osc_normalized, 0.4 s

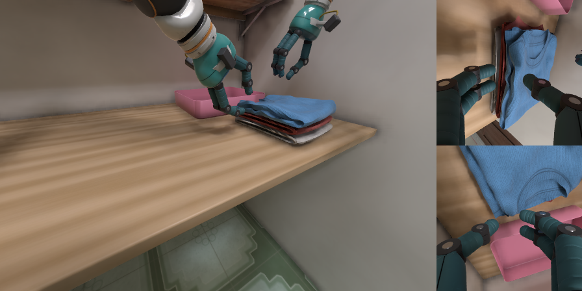R 689 -178 937, 7 27 -96, -43 87 22, 26, tips 0 -22 145, 12 21 147, -12 21 147. L 554 -41 884, 50 -54 -68, 46 -50 73, 35, tips 0 27 145, 12 -25 147, -12 -26 146. Base. Head 2 28. Camera 189 3 953, 88 3 -47, 3 -100 0

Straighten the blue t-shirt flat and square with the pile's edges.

[0.023, 0.023, -0.106, -0.009, -0.070, 0.263, 0.58, 0.000, 0.000, 0.000, 0.000, 0.000, 0.000, 0.000, 0.000, 0.000, 0.000, 0.000, 0.000, 0.000, 0.000, 0.000, 0.44, 0.000, 0.000, 0.000, 0.000, 0.000, 0.000, 0.000, 0.000, 0.000, 0.000, 0.000, 0.000, 0.000, 0.000]
